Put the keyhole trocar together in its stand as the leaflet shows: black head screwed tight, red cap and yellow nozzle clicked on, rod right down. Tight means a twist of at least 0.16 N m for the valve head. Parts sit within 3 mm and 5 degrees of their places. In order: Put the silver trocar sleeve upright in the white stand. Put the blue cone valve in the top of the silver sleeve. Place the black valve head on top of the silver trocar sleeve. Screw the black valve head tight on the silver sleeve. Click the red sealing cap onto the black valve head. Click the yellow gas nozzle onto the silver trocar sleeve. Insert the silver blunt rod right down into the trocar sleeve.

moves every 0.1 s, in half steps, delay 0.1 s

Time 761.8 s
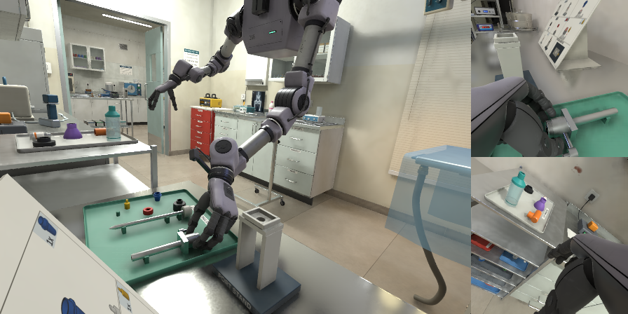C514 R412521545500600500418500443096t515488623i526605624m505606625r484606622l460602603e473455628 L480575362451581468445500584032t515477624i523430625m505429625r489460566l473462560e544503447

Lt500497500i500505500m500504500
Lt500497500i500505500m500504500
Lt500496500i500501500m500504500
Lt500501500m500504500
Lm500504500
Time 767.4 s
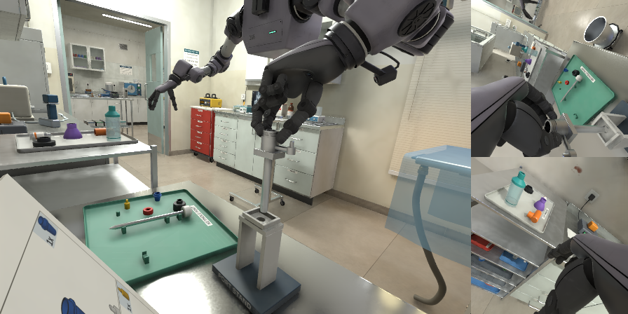C514 R412521545500600500418500443096t515488623i526605624m505606625r484606622l460602603e473455628 L513513340462587470563501423018t515470624i522436625m505437625r488457555l472460551e596458394

L499510496503504501500
L499512496
L499510498
L500506500
hold
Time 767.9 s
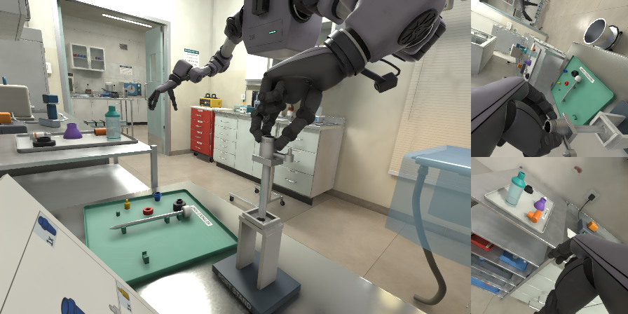C514 R412521545500600500418500443096t515488623i526605624m505606625r484606622l460602603e473455628 L512516339461588472562502422018t515470624i522436625m505437625r488457555l472460551e593461394

hold
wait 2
L500500500501500502500
L501502502
L501504502
L498506501
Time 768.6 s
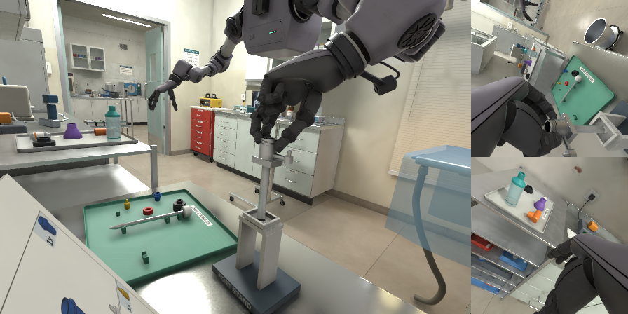C514 R412521545500600500418500443096t515488623i526605624m505606625r484606622l460602603e473455628 L512516340460587472562503422018t515470624i522436625m505437625r488457555l472460551e594461394

L499506498
L499508498
L502508499
hold
hold
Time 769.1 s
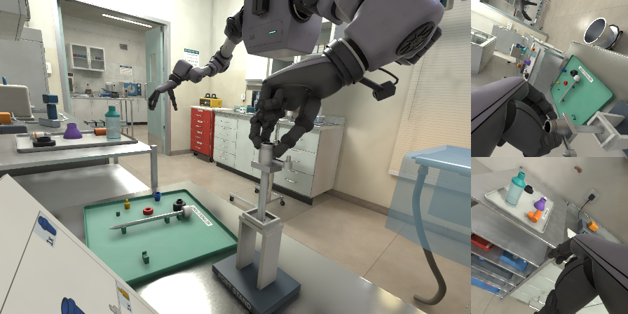C514 R412521545500600500418500443096t515488623i526605624m505606625r484606622l460602603e473455628 L512518340460587472562503422018t515470624i522436625m505437625r488457555l472460551e593463395

hold
L500500500
L500504500
L500518500t506464483i498522491
L500536500499502498500
L501550502
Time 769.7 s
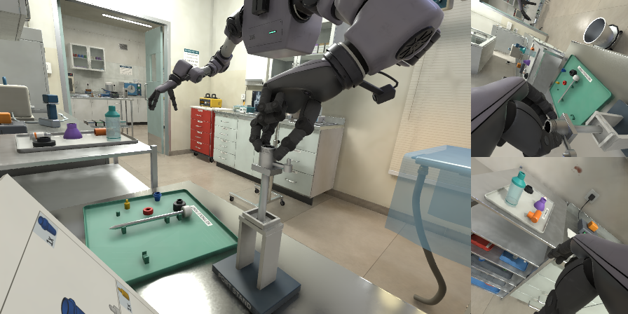C514 R412521545500600500418500443096t515488623i526605624m505606625r484606622l460602603e473455628 L512520339460587472562503422018t515470624i522436625m505437625r488457555l472460551e592464395

L498558501
L500560500
L500556500
L500540500
L501528502
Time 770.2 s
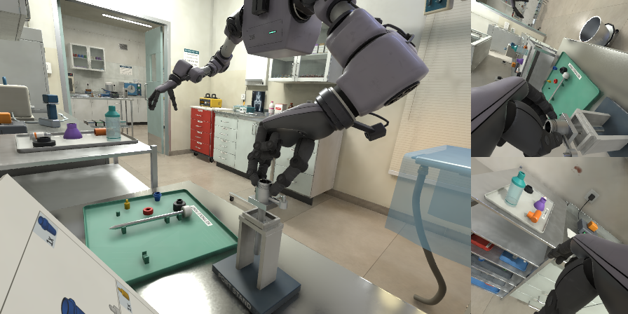C514 R412521545500600500418500443096t515488623i526605624m505606625r484606622l460602603e473455628 L512535340460587472561503421018t516470624i522436625m505438624r488457555l472460551e584473398

L498518501
L500514500
L503514501
L501508502
hold
